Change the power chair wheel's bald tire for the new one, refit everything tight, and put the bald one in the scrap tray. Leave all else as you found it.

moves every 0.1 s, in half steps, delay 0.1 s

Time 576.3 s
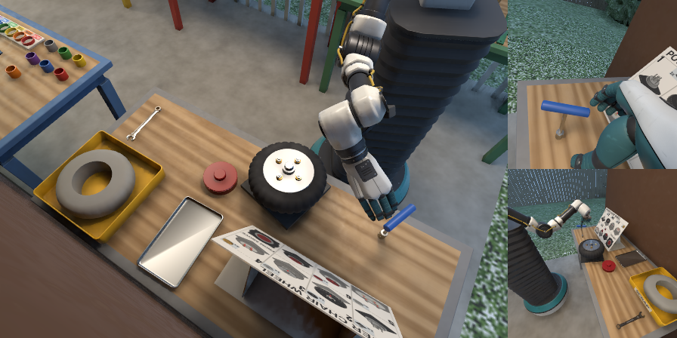C559 R564670334534594501532489406075t515502624i521592625m504592626r488592621l473594607e561645431

R399502543505524511500
R399502541505524511500
R401500539503522512500
R401498541503522512500
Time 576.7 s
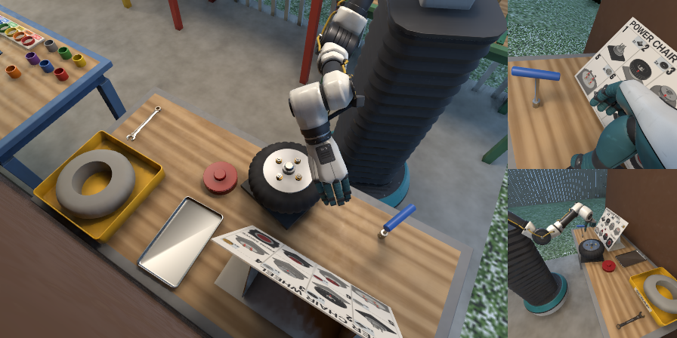C559 R538671344525597497513494401075t515502624i521592625m504592626r488592621l473594607e548645441

R403496542505524511500
R403496538505524511500
R405496536505522513500
R403494542503522512500
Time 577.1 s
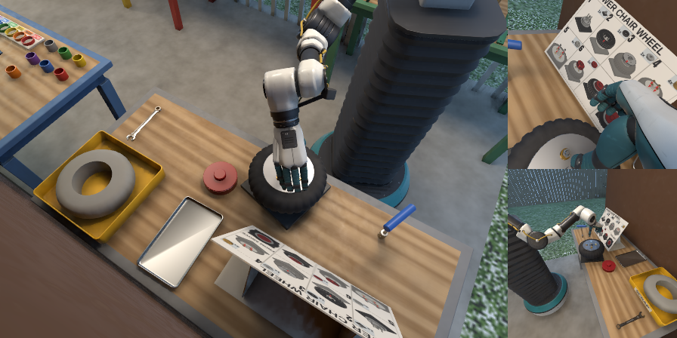C559 R516671352517599497496498400075t515502624i521592625m504592626r488592621l473594607e537641450

R403494544503524510500
R403496544505524511500
R403496542505524513500
R399494539503522512500
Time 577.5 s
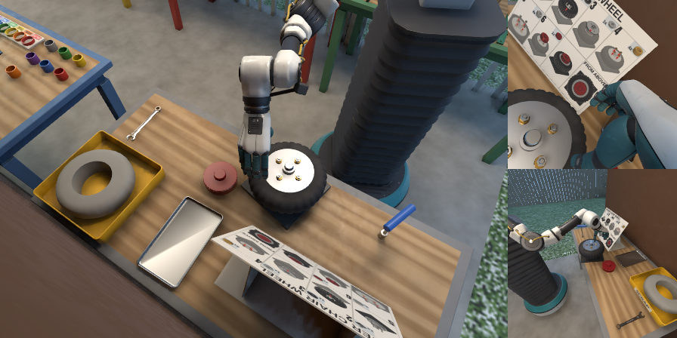C559 R497671360510599497481499402075t515502624i521592625m504592626r488592621l473594607e529635457

R399498537503522510500
R401504537505524511500
R420528531503520510500
R447562522501514508500
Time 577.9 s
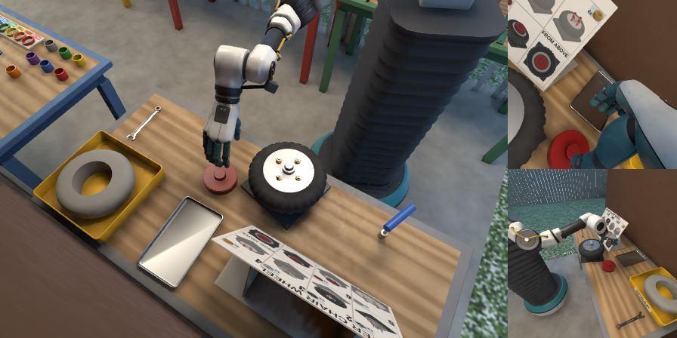C559 R474672368502600499464500407075t515502624i521592625m504592626r488592621l473594607e525630458

R477590511
R498600504502502504500
R508580499
R510536499
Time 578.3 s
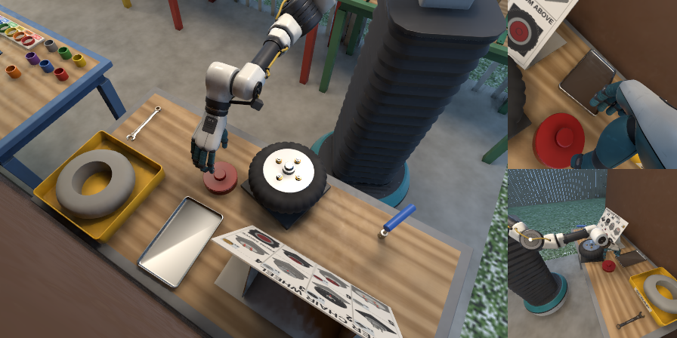C559 R469692370499600500460500408075t515502624i521592625m504592626r488592621l473594607e531635452

R506506501
hold
R504496502
Ri500501500
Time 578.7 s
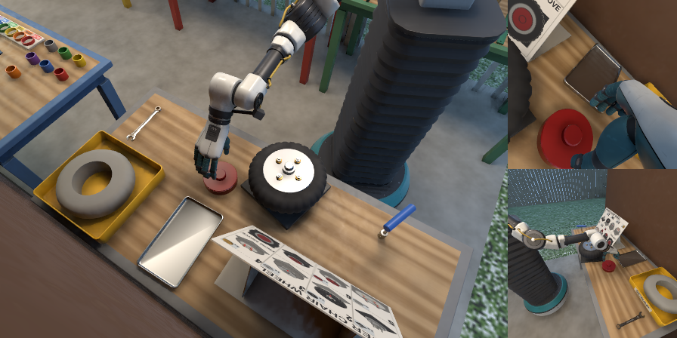C559 R469694370499600500460499408075t515502624i521592625m504592626r488592621l473594607e531636452

Rt500497500i501504500m500502500r500493500l500498501
Rt500492500i502507500m501507500r500468490l501482503
Rt500488499i502508500m502512500r502450467l506454492
Rt500489499i502509499m502512500r502457450l507446467
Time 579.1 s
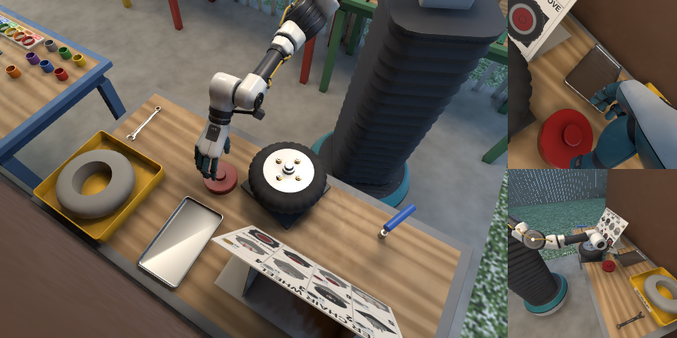C559 R469694370498600500460499408089t515494624i523599625m505598626r488561611l475574610e531636452

Ri501507499l504466453
Rr501496479l501489461
Rl499502483
Rr501500498l500501494
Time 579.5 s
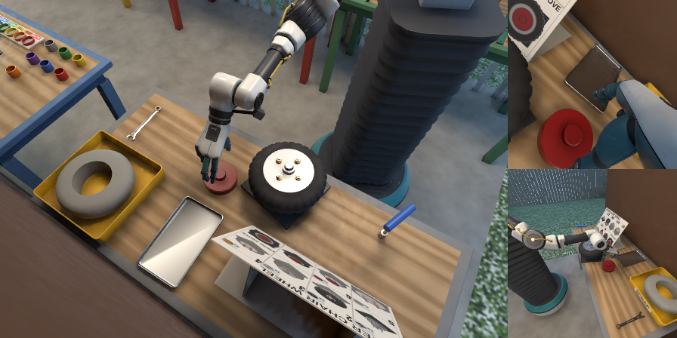C559 R469694370498600500460499408096t515488623i524606624m506606626r490540570l478539562e531636452

R502508502t500516501i500488501m500489499r500501496
R498528504500498498500t500517501l501500498
R496542504t500515501i500487501m500489500
R498542502498498498500t500506500i500489500m500487500r500500499
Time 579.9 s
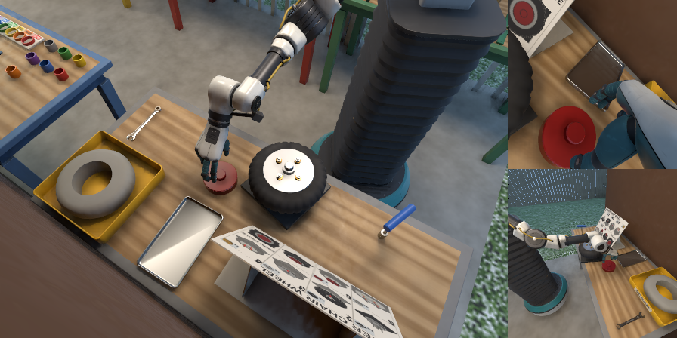C559 R468702370500600500461500408073t515504624i524592626m506594625r490540567l479539560e533635448

R500536502t500503500i500499500m500496500
R500522502t500513500i500497500m500496500r500500498l500500499
R502510502t500505500i500497500m500496500r500500499l500500499
Rt500502500i500497500l501500500
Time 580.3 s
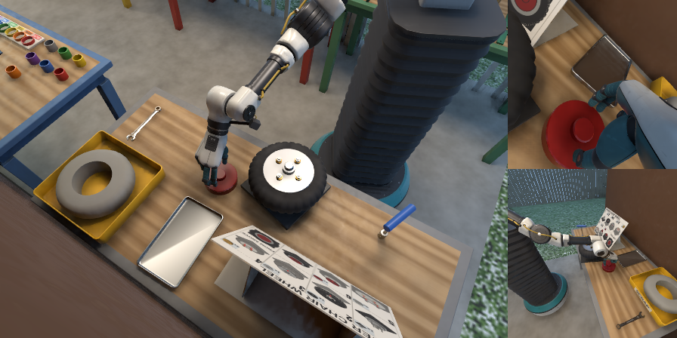C559 R467707370500600499462500408060t515513624i524588626m506588625r490540565l479539559e534632441

Ri500497500m500495500r500500501l500500501
Rt500502500i500499500m500499500
Rt501516498i500494499m500494499r500500498l500500498
Rt500499500i500498500m500499500r500500499l501500500
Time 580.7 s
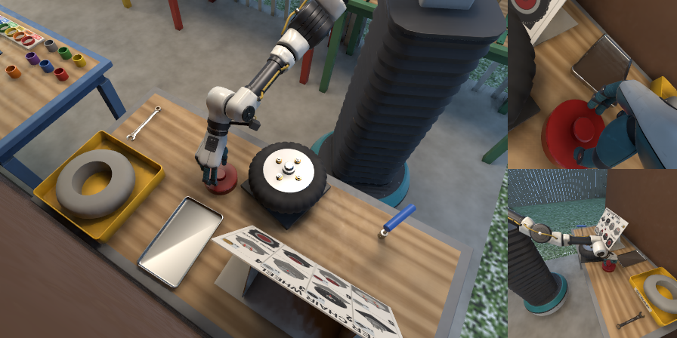C559 R467707370500600499462500408054t515515624i523584626m506583625r490540566l479539559e534632441

Ri500499500r499500500l501500500
R506492505r500500501l500500501
R508492505
Rt500499500
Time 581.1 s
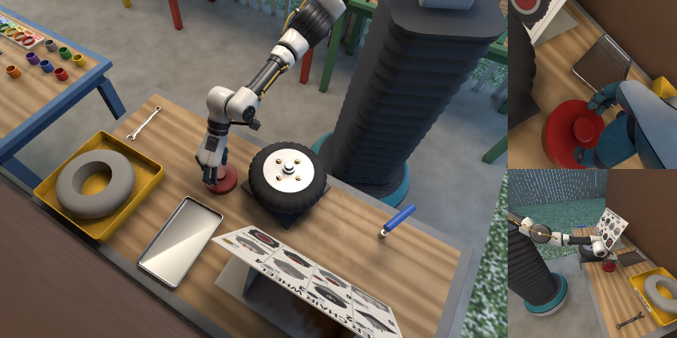C559 R468707370500600499462500408057t515510624i524583626m506583625r490540566l479539559e534633442

hold
hold
R504502502
R504510502
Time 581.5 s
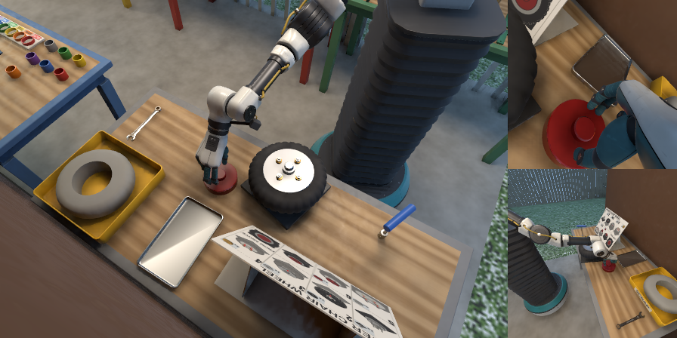C559 R468707370500600499462500408057t515510624i524583626m506583625r490540566l479539559e534633442

R504510502
R504504502
R506500505
hold
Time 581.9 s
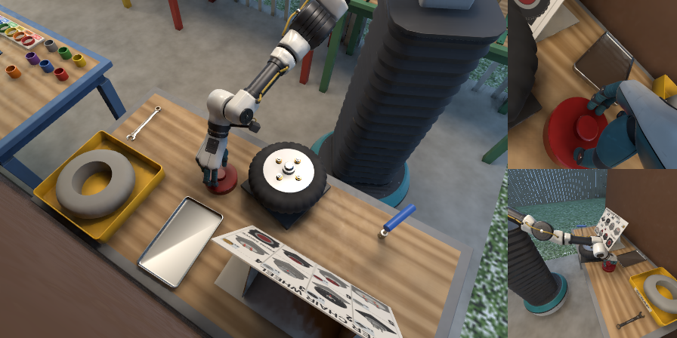C559 R467710370500600499462500408057t515510624i524583626m506583625r490540566l479539559e534630437

hold
hold
Rt500505500i500495500m500495500
hold
Rt500505500m500495500
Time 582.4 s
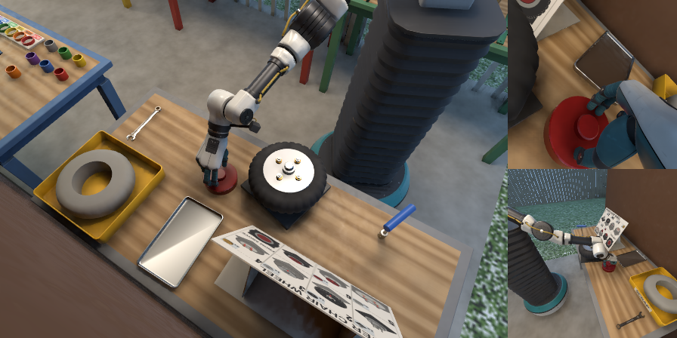C559 R467710370500600499462500408051t515513624i524580626m506579625r490540566l479539559e535630438

Rt500504500i500495500m500495500
Rt500504500i500495500m500495500
Rt500504500i500495500m500495500
Rt500504500i500494500m500495500
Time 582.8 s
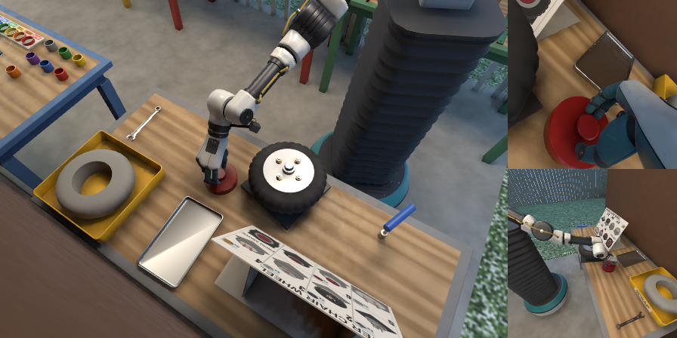C559 R467710370500600499462500408041t515518624i524574626m506574625r490540566l479539559e535630438

Rt500504500i500494500m500495500
Rt500504500i500494500m500495500
Rt500504500i500494500m500495500
Rt499500500i500499500m500495500
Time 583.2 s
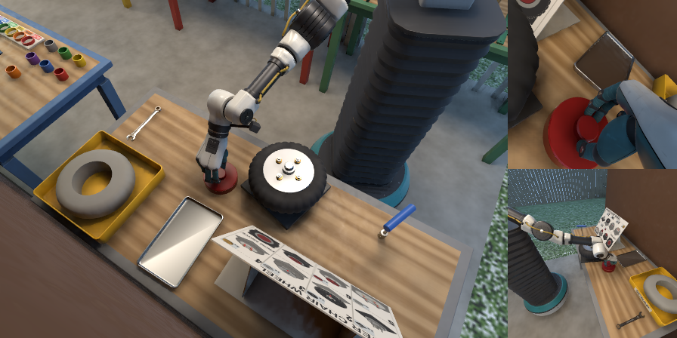C559 R467710370500600499462500408033t515520625i524569626m506568625r490540566l479539559e535630438

Rt500506499i500496499m500498499
Rt502520495i499490497m500493497r500500498l500500498
Rt503533490i498484495m500488494r500500497l501500497
Rt502526493i498487496m500490496
Rt502527492i498485496m500488496r500500497l501501497
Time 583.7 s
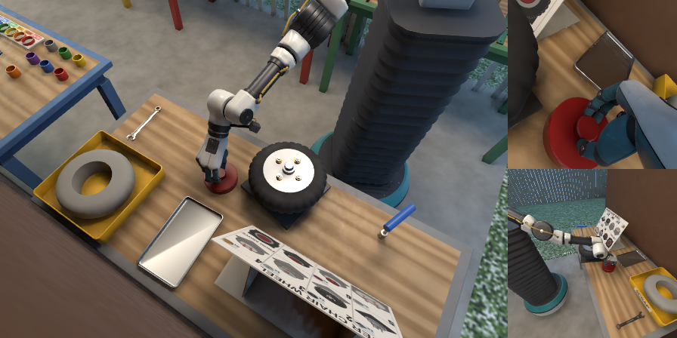C559 R467710370500600499462500408029t515522624i524568625m506567625r490540563l479539557e534630438

Rr500500497
Rt503527492l500500498
Rr500500497l500500498
hold
Rr500501497l500501498
R506482503
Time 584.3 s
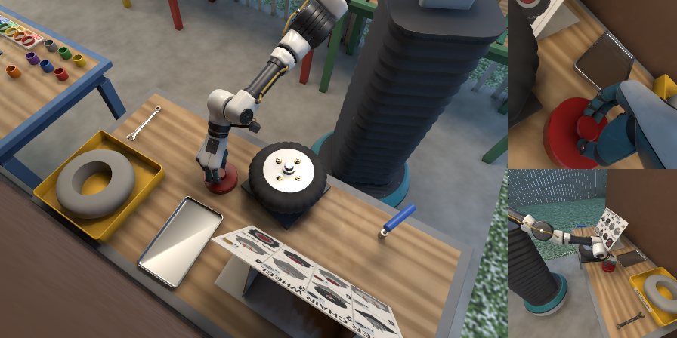C559 R467710370500600499462500408029t515522624i525568626m506567625r490540559l479540553e535630438

R506460503
R505436507r499501498l500501499
R507416509
R507402507t504529491i497484495m499487495l500501499
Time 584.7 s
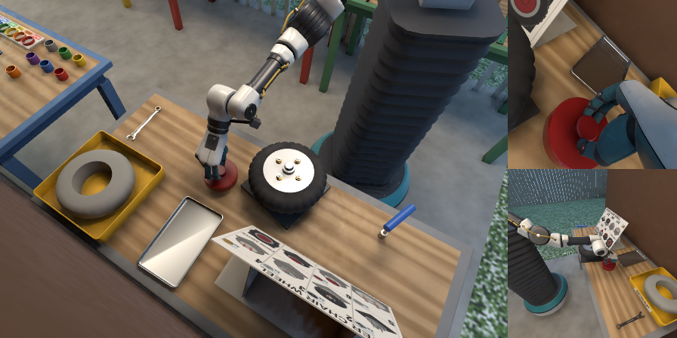C559 R468701370500600500462500408029t515522624i525568626m506567625r490541557l478541552e532635450

R504398504t504532489i497483494m499486494r500502499
R506402501t505535487i497481494m499484493
R512404497
R533418496t504535487
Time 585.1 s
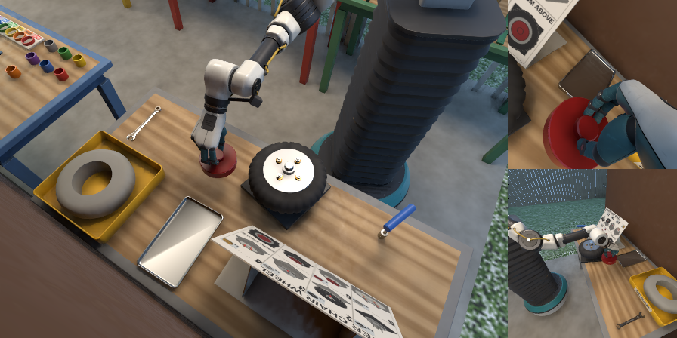C559 R469680371500600499462499408029t516523624i524568626m506566625r490543556l478542551e525631459

R561444495
R583470493
R592488490
R596496488
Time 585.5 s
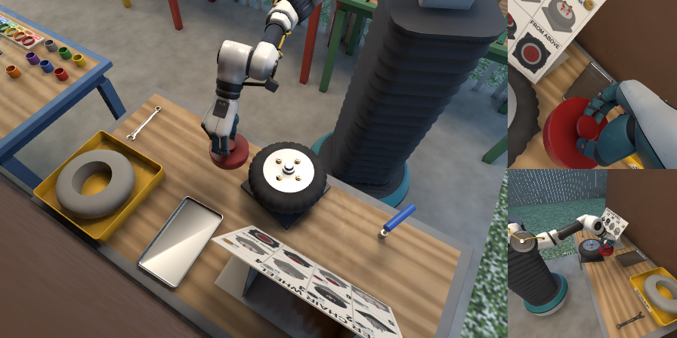C559 R482671369500600499462499408029t516523624i524568626m505566625r490543556l478542551e525633465

R594496486
R596496484
R600496487
R600500487
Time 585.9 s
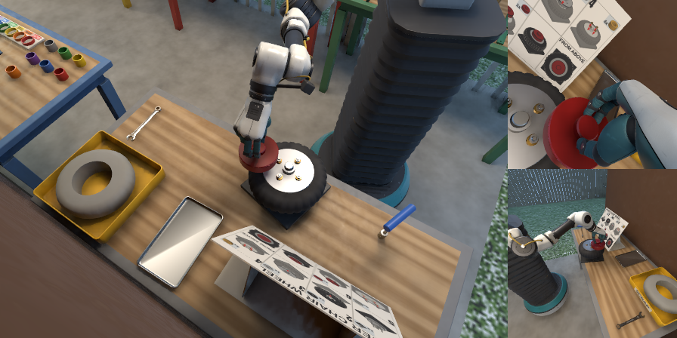C559 R502670366500600499461499408029t516523624i524568626m505566625r490543556l478542551e534642465

R592506486
R568508489
R531504495
hold
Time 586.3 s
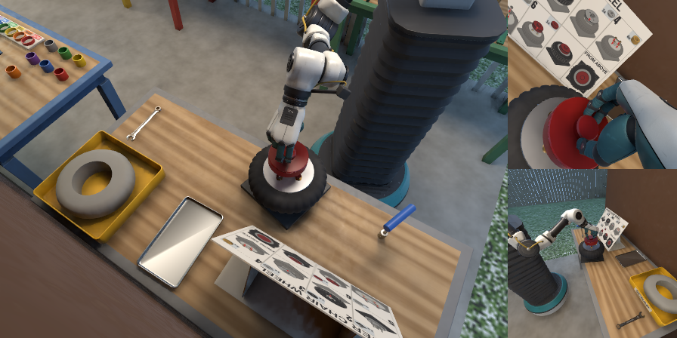C559 R519672364500600499462499408029t516523624i524568626m505566625r490543556l478542551e545650461

hold
hold
R504496500
hold
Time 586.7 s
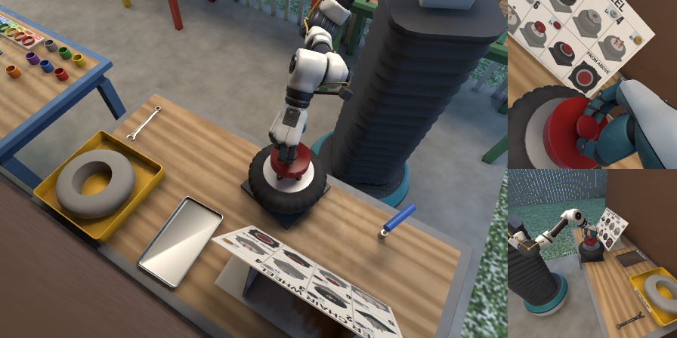C559 R519672364500600499462500408029t516523624i524568626m505566625r490543556l478542551e545650461

R505504494t502535487i497480493
R503514492502500502500
R501516494
R502512498500500502500
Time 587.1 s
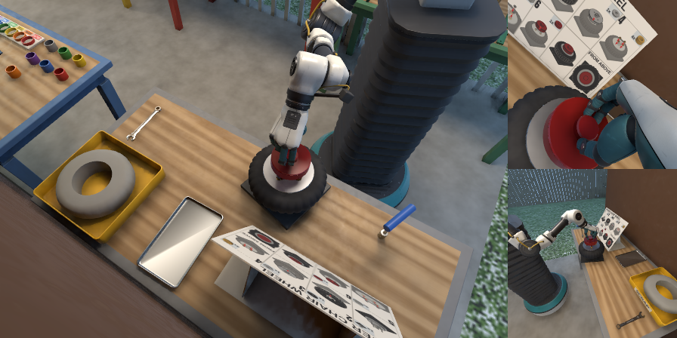C559 R519675363500600500462500408029t515523624i525568626m505566625r490543556l478542551e547651459

hold
hold
hold
hold
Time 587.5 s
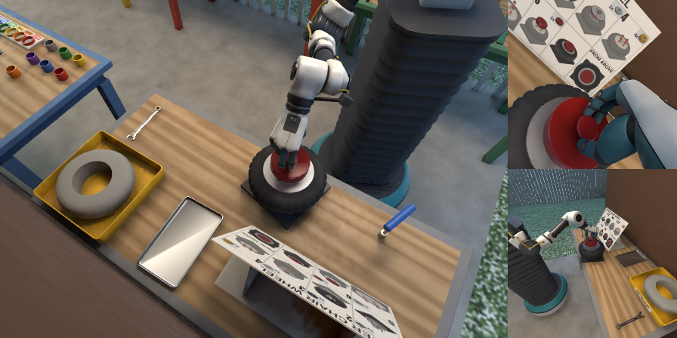C559 R519676363499600500462500408029t515523624i525567626m505566625r490543556l478542551e547651460

hold
R500498500
R500500498
hold
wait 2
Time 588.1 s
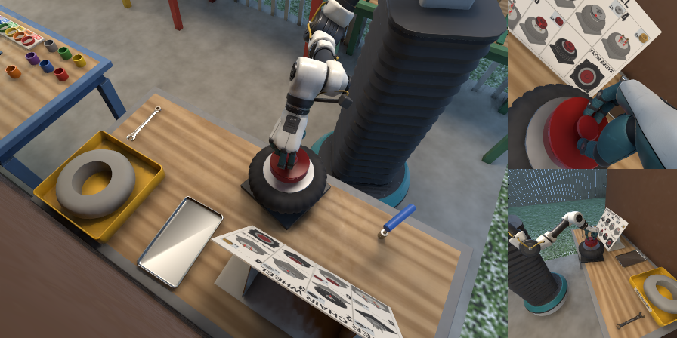C559 R519676362499600500462500408029t515523624i525567626m505566625r490543556l478542551e548651459

R502500502
R504502502498500500500
R504504502
R504504500
R504504500
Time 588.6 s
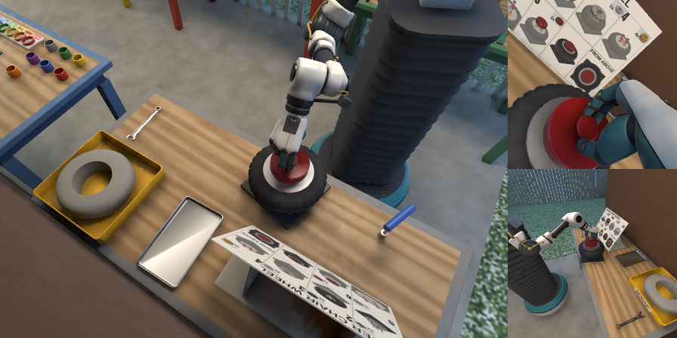C559 R519678363499600499462499408029t515523624i525567626m505566625r490543556l478542551e548652460

R504504500
R502504500
R502502500
hold
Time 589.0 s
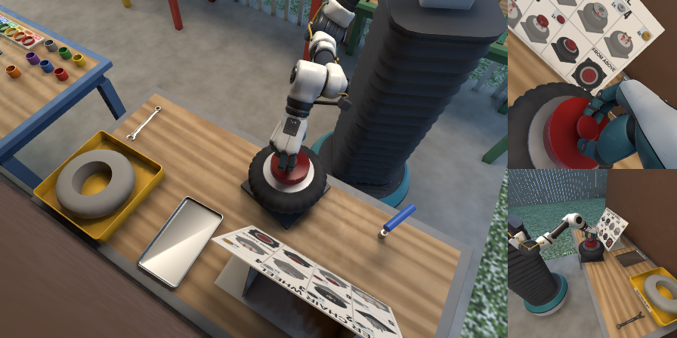C559 R519679362499600499462499408029t515523624i525567626m505566625r490543556l478542551e549652460

hold
R502500502
R502502502
R502504500
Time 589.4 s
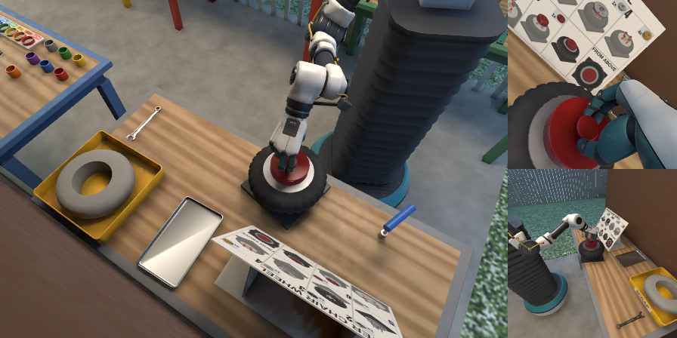C559 R519680362499600499462499408029t515523624i525567626m505566625r490543556l478542551e549652460

R502504500
R502502500
R502502500t505535487i496480493
hold
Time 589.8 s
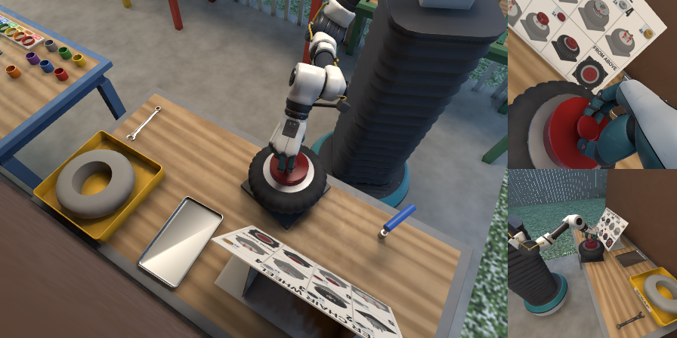C559 R519681362499600499462499408029t515523624i524568626m505566625r490543556l478542551e549653460

hold
R502504500
R502508500
R502512498
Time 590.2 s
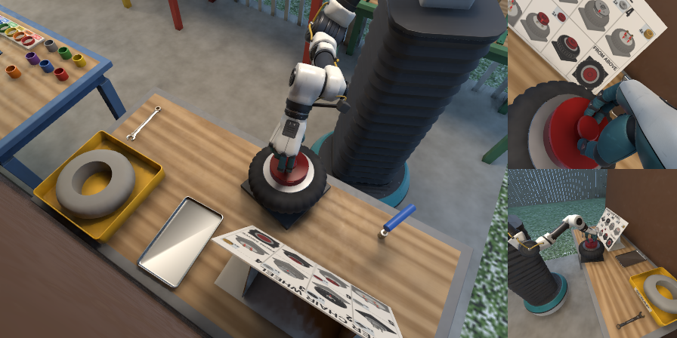C559 R519681362499600499462499408029t515523624i523568626m505566625r490543556l478542551e549652460

R502516498
R502522498500500500500
R502526500
R502528500t504536487i498481494
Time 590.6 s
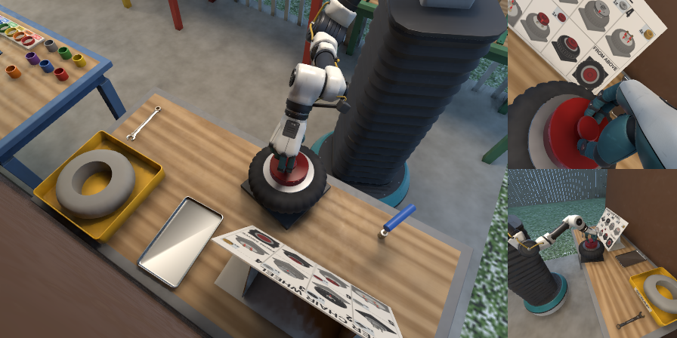C559 R519681362499600498462498407029t515522624i523567625m505566625r490543556l478542551e549653460

R502526498
R504516500
R506508501
R506500501
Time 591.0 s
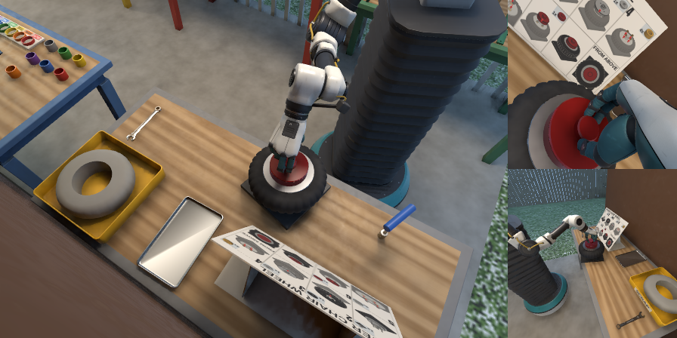C559 R519681362499600499462499408029t515522624i523567625m505566625r490543556l478542551e549652460

R506494501
R506492501
hold
hold
R506490499
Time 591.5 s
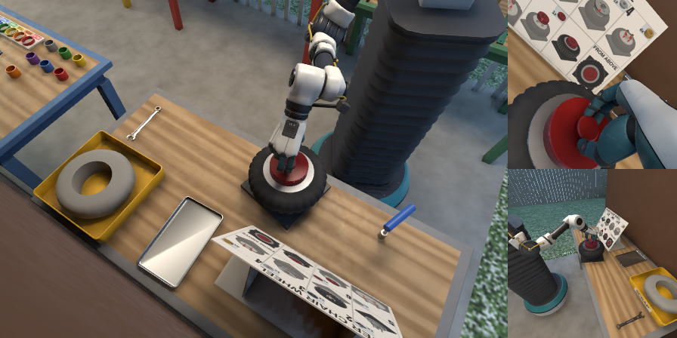C559 R519681362499600499462499408029t515523624i523568626m505566625r490543556l478542551e549653460

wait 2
R504492500t502519496i499490498m500492497
R504496500t500501500i500499500m500499500
Rt500498500i500502500m500502500
Rt500496500i500504500m500504500
Rt500491499i500510499m500511499r500499502l500499501
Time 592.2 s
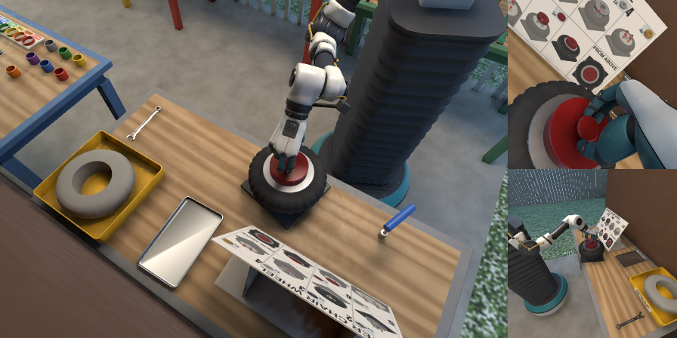C559 R519681362499600499462499408034t514520624i524570626m505569625r490543556l478542551e549653460

Rt501485499i500516499m501518499r500497503l500500503
Rt501490500i500512500m501514500r500499505l501498505
Rt501495500m501507500r500499503l500499503
Ri500501500r500501505l501497504
